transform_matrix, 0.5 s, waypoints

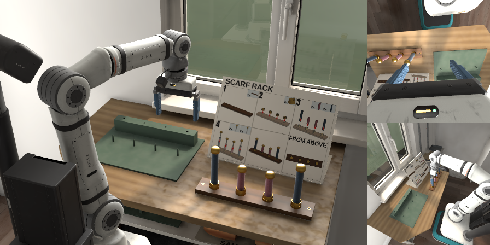R 355 -127 302, 0 -1 -100, 1 100 -1, 110. Base. Camera -860 -609 1038, 81 31 -51, 35 -94 -1
matrix: -1.000 0.013 0.001 0.355 0.013 1.000 -0.006 -0.127 -0.001 -0.006 -1.000 0.302; gripper: 0.110
base: 0.000 0.000 0.000

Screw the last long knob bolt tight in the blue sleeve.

done
